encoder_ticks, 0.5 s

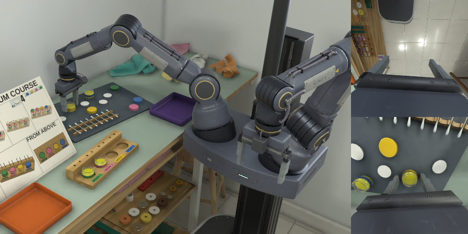R joints 53 42 -30 63 16 60 3, 253 -723 31, 0 0 -100, 99 16 0, 58. L joints -13 8 1 100 -20 78 19, 396 203 264, 0 0 -100, 0 100 0, 110. Torso joints 505. Base. Camera 1292 570 977, -69 -50 -52, -61 79 5
2647,2524,1707,2767,2227,2727,2078,58,1900,2142,2060,3185,1820,2931,2269,110,505,0,0,2048

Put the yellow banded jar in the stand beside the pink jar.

2647,2524,1707,2767,2227,2727,2077,31,1900,2142,2060,3185,1820,2931,2269,110,505,0,0,2048
